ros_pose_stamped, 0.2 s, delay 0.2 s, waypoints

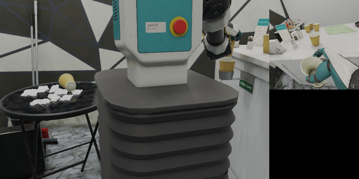R 586 -655 999, 63 -32 -71, -45 -89 1, 73, tips 15 3 125, 24 91 125, 6 90 126, -10 42 58, -22 41 53. Base. Camera -633 213 1119, 93 -24 -29, -25 -97 -1
pose: {position: {x: 0.5861, y: -0.6554, z: 0.9992}, orientation: {x: 0.900, y: -0.213, z: 0.370, w: 0.091}}
gripper: {position: 0.0729}
thumb: {thumb_x: 0.0151, thumb_y: 0.0030, thumb_z: 0.1248}
index: {index_x: 0.0237, index_y: 0.0914, index_z: 0.1255}
middle: {middle_x: 0.0062, middle_y: 0.0904, middle_z: 0.1255}
ring: {ring_x: -0.0099, ring_y: 0.0415, ring_z: 0.0583}
little: {little_x: -0.0217, little_y: 0.0406, little_z: 0.0528}
base: {forward: 0.0000, left: 0.0000, turn_left: 0.000}

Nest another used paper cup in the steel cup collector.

pose: {position: {x: 0.5769, y: -0.6563, z: 0.9663}, orientation: {x: 0.901, y: -0.208, z: 0.368, w: 0.093}}
gripper: {position: 0.0581}
thumb: {thumb_x: 0.0154, thumb_y: 0.0097, thumb_z: 0.1253}
index: {index_x: 0.0231, index_y: 0.0868, index_z: 0.1262}
middle: {middle_x: 0.0062, middle_y: 0.0880, middle_z: 0.1254}
ring: {ring_x: -0.0100, ring_y: 0.0412, ring_z: 0.0591}
little: {little_x: -0.0214, little_y: 0.0406, little_z: 0.0527}
